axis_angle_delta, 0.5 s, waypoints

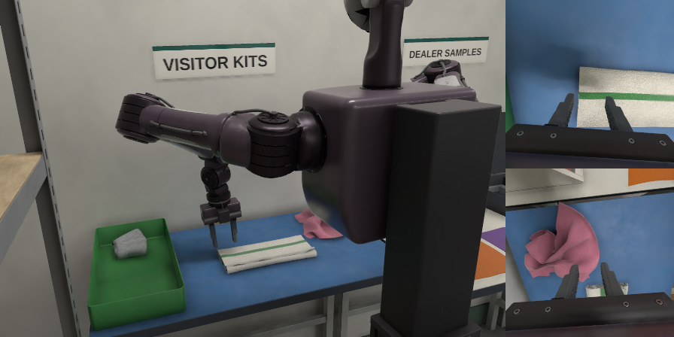R 447 -186 141, 0 0 -100, -100 9 0, 34. L 459 204 64, -1 -8 -100, -8 -99 8, 49. Base. Camera -578 525 628, 88 -36 -30, -38 -92 -3

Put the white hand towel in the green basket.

right position: 0.0 0.0 0.0; rotation: -0.77 -0.63 0.05 0.1
left position: -1.8 0.4 -4.2; rotation: -0.04 0.11 0.99 1.1; gripper: 4.3
base: 0.0 0.0 0.0
